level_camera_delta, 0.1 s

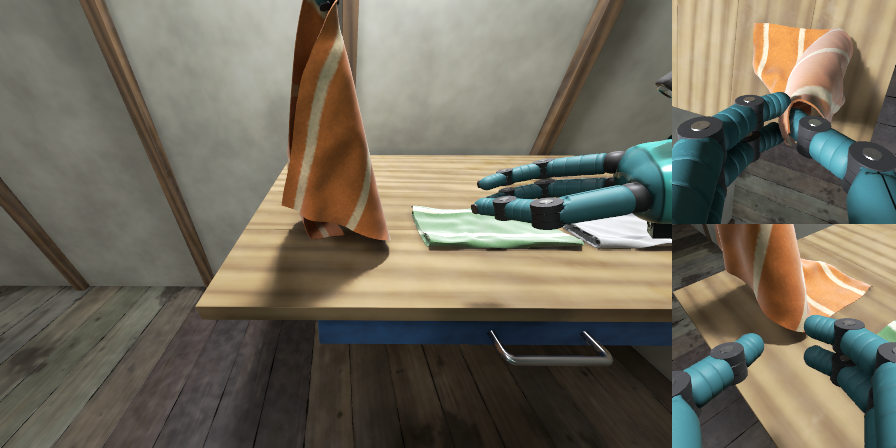R 170 105 220, -72 40 56, 61 0 79, 26, tips 0 -22 145, 12 21 147, -12 21 146. L -14 -82 308, 17 93 34, 10 33 -94, 0, tips 0 7 146, 12 -4 147, -12 -6 147. Base. Head 0 32. Camera 1067, 0 53 85, 100 0 0

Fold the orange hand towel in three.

R500500500500500500499t500500500i500500500m500501500 L500499501497485496500t500485492i500512494m500511494 B500500500 E500500
